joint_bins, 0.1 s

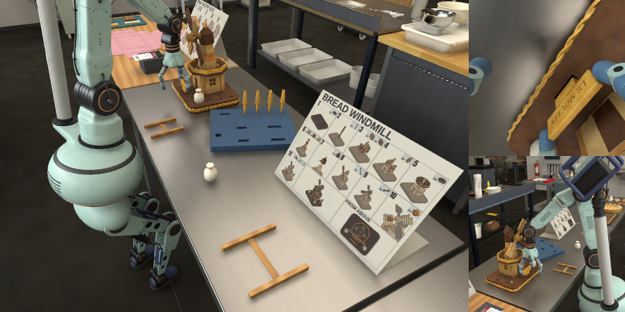R joints -8 -3 127 -2 45 29, 328 45 78, 3 0 -100, 94 -34 2, 99, tips 0 -63 147, 48 28 149, -47 27 150. Torso joints 230. Base. Camera -423 -1042 690, 56 56 -61, 70 -71 0

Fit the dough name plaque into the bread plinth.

128 128 128 128 127 128 173 128 128 128 128 128 128 128 128 128 128 128 128 128
